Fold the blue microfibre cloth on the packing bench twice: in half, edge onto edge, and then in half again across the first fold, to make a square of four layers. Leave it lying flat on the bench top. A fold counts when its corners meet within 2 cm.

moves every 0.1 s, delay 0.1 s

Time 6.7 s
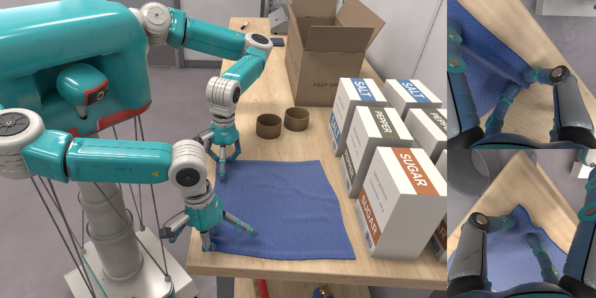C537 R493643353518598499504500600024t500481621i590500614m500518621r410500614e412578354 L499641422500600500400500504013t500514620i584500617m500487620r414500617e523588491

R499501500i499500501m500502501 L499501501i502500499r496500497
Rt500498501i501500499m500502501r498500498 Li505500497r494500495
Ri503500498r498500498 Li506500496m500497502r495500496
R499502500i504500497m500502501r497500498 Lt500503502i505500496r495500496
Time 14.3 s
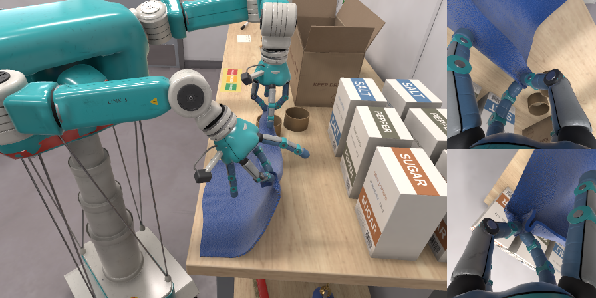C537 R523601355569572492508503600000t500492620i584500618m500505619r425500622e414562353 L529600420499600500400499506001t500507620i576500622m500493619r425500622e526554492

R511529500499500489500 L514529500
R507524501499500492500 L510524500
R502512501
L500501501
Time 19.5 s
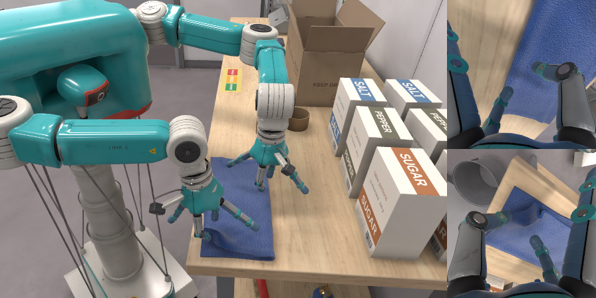C537 R493630351516599495527500596037t500474623i589500614m500525623r404500609e412570351 L526626378499600500464500407037t500526623i593500611m500475623r403500608e520571451

L510500453495490501500i502500498
L502502456490496502500
L494504460486500502500
L489507462483501503500i502500498
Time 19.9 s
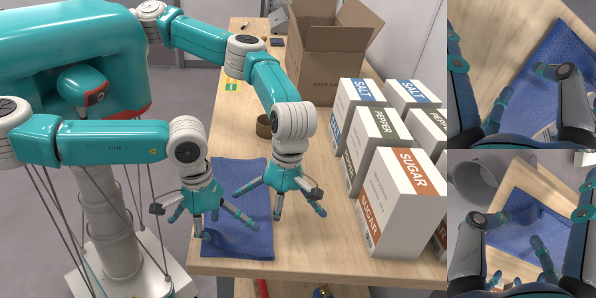C537 R493630351516599495527500596037t500474623i589500614m500525623r404500609e412570351 L528627359496599488473487404037t500526623i592500612m500475623r403500608e510572435

L488507468484501504500
L493503482i502500498
L498499495497500500500
hold
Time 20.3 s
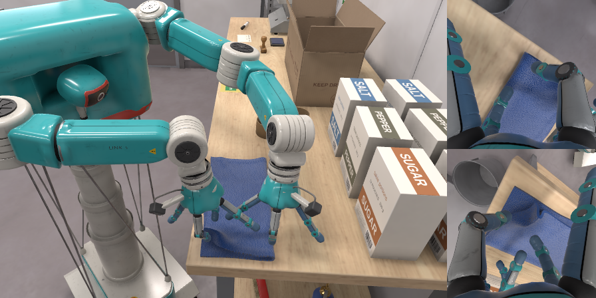C537 R493630351516599495527500596037t500474623i589500614m500525623r404500609e412570351 L525629349492596474474473407037t500526623i590500613m500475623r403500608e508575433

hold
R502502504499500499500t500506500i507500494m500495500 L505499504499500500500
R505504507499500498500t500509497i506500495m500488496r501500501e502500505 L511499508
R507505509499500497500t500504500i506500495m500497500r500500499 L514499510499500500500
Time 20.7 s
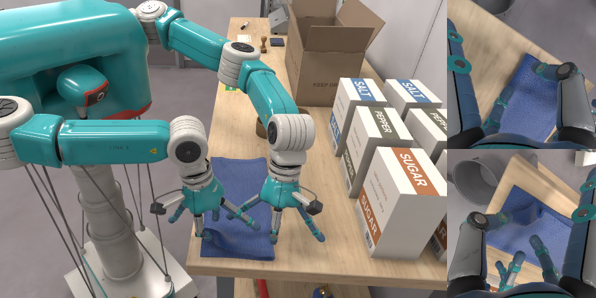C537 R494632352518598495527500596028t500479623i592500612m500521623r404500609e413570352 L527630351492596473474472408037t500526623i590500614m500475623r403500608e509575435

R507505509499500497500t500508497m500489496r501500500 L514498510499500500500
R505506509499500498500t500515492i500500499m500479488r503500502 L512498509
R505505508499500498500t500499501i502500498m500502501r498500498 L512498508499500500500
R504502506t500493503r498500498 L507499506
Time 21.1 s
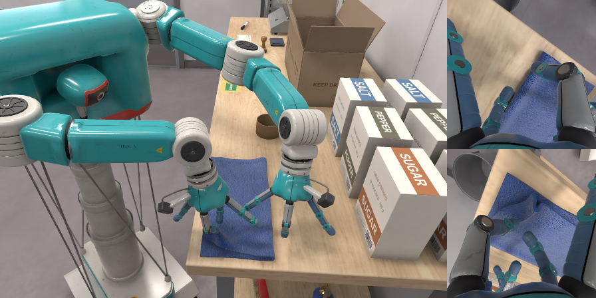C537 R497634356521597493527501596002t500490618i593500611m500506616r409500613e414572355 L533629354492596472474471408037t500526623i590500614m500475623r403500608e511575438

R501500502500500499500i502500498r495500496 L502499503
Ri503500497
Ri503500497
Ri502500498
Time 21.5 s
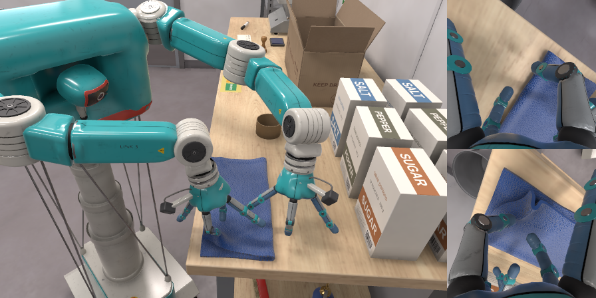C537 R497635356522597493527500596025t500480623i593500611m500519623r405500610e414572355 L533630355492596471474470408037t500526623i590500614m500475623r403500608e512576438

hold
R499503500
R498513499i502500498
R498516499i504500496
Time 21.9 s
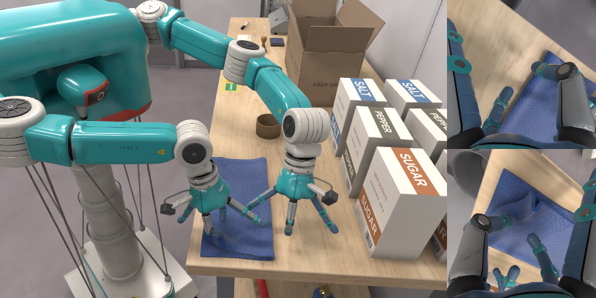C537 R497639356522597494527500596026t500480623i592500613m500519623r404500609e414574356 L533630355492596471474470408037t500526623i590500614m500475623r403500608e512575438

R499509500
R500501501500500500500
R500499501
hold
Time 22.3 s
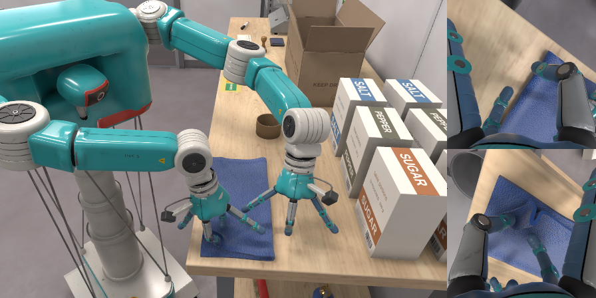C537 R497640356522597494527500596026t500480623i592500612m500519623r404500609e414575356 L533630355492596471474470408037t500526623i590500614m500475623r403500608e512575438

R499500500
hold
hold
R500499501
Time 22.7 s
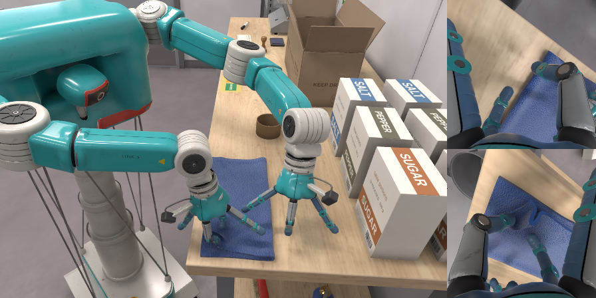C537 R497641356522597494527500596026t500480623i592500612m500520623r404500609e414575356 L533630355492596471474470408037t500526623i590500614m500475623r403500608e512575438

hold
hold
hold
hold
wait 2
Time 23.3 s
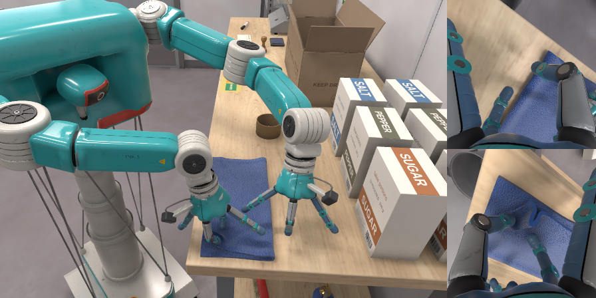C537 R497641356522597494527500596026t500480623i592500612m500520623r404500609e414575357 L533630355492596471474470408037t500526623i590500614m500475623r403500608e512576438

R500500500
hold
R499500501
R499500501
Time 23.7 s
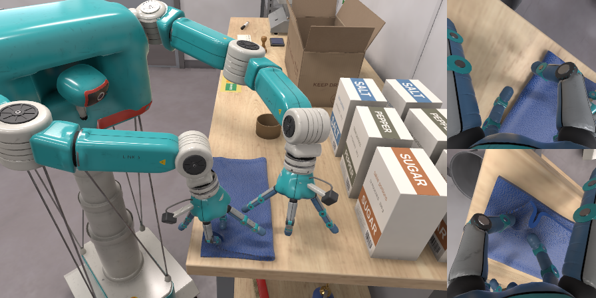C537 R497641356522597494527500596026t500480623i592500612m500519623r404500609e414576357 L533630355492596471474470408037t500526623i590500614m500475623r403500608e512576438

hold
hold
Rt500497501m500504501
R499499500t500487500m500514500
R499499498t500483500m500518500
